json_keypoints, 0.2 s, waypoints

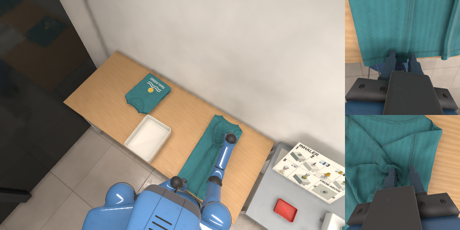R 675 -369 841, 40 -14 -91, -8 -99 12, 30. L 245 -75 828, 5 -25 -97, -52 -83 19, 30. Base. Camera 84 -28 2388, 41 8 -91, 19 -98 0
{"right": {"points": [627.5, -352.1, 949.9, 677.1, -344.7, 838.1, 673.0, -394.1, 844.1]}, "left": {"points": [239.1, -44.3, 944.3, 232.1, -95.7, 833.2, 258.0, -53.8, 823.5]}, "base": [0.0, 0.0, 0.000]}

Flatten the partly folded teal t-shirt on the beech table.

{"right": {"points": [626.6, -351.9, 959.4, 676.2, -344.5, 847.6, 672.1, -393.9, 853.7]}, "left": {"points": [239.7, -42.8, 953.8, 232.8, -95.3, 843.2, 258.8, -53.4, 833.2]}, "base": [0.0, -0.1, 0.001]}
